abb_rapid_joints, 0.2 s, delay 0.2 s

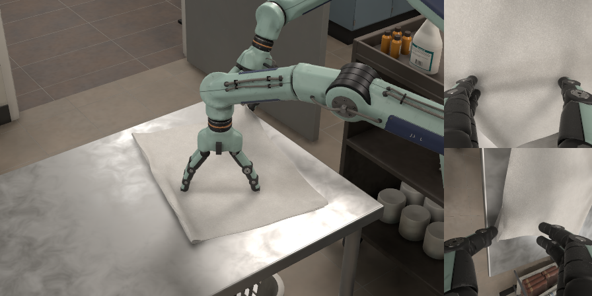R joints 33 51 22 74 -31 49 -71, 746 -385 51, 30 31 -90, 64 64 43, 79, tips 0 -52 176, 15 50 178, -15 50 178. L joints -21 78 -6 43 -36 79 9, 745 -33 21, 0 0 -100, -100 -9 0, 152, tips 0 92 176, 15 -91 178, -15 -91 178. Torso joints 585. Camera 483 1478 1191, 14 -81 -57, -99 -17 0
T_ROB_R: MoveAbsJ [33.5,50.9,22.0,73.7,-30.6,48.7,-71.2], vmax, fine, tool0;
T_ROB_R: g_MoveTo 79.5;
T_ROB_R: Set_thumb [0.0,-51.9,176.4];
T_ROB_R: Set_index [15.2,50.1,178.2];
T_ROB_R: Set_middle [-15.2,50.1,178.2];
T_ROB_L: MoveAbsJ [-21.2,77.9,-6.0,43.0,-36.4,78.6,9.0], vmax, fine, tool0;
T_ROB_L: g_MoveTo 152.3;
T_ROB_L: Set_thumb [0.0,92.2,176.2];
T_ROB_L: Set_index [15.2,-91.0,178.1];
T_ROB_L: Set_middle [-15.2,-91.0,178.0];
Set_torso [584.9];

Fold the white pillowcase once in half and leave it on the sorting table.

T_ROB_R: MoveAbsJ [34.3,50.8,22.2,73.2,-30.5,49.5,-72.3], vmax, fine, tool0;
T_ROB_R: g_MoveTo 80.1;
T_ROB_R: Set_thumb [0.0,-52.4,176.2];
T_ROB_R: Set_index [15.2,50.2,178.2];
T_ROB_R: Set_middle [-15.2,50.5,178.2];
T_ROB_L: MoveAbsJ [-21.1,78.2,-6.0,42.8,-36.4,78.6,9.0], vmax, fine, tool0;
T_ROB_L: Set_thumb [0.0,90.0,177.1];
T_ROB_L: Set_index [15.2,-89.0,178.1];
T_ROB_L: Set_middle [-15.2,-89.0,178.0];
